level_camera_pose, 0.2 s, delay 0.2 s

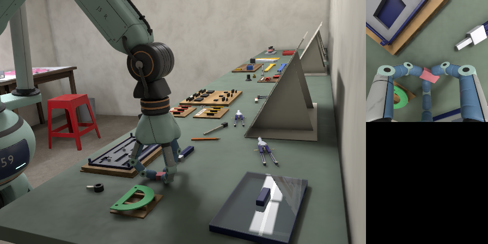R -68 314 648, 0 100 -1, 100 0 -8, 21, tips 0 -18 131, 16 8 132, -17 8 132. Base. Camera 316, -2 28 96, 100 7 0
R483579412500600499600500492021t500500500i500500500m500500500 B500500500

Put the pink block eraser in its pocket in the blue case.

R483575412500600499600500493006t500502499i492498495m508498496
